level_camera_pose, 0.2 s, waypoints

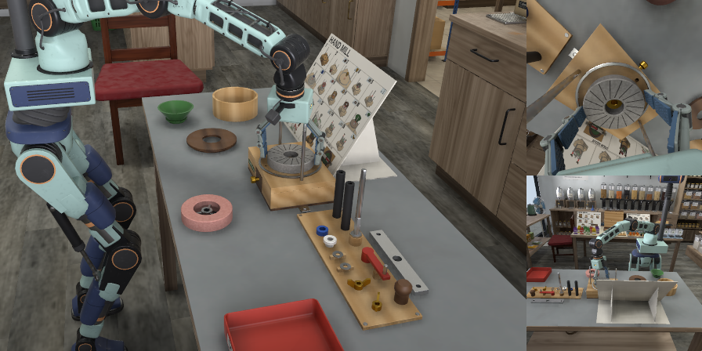R 80 640 1235, 5 98 20, -97 0 25, 122. Base. Camera 1521, 1 49 87, 100 -2 0
R520660559505598520403500525122 B500500500

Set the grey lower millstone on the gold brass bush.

R520660559505598520403500525126
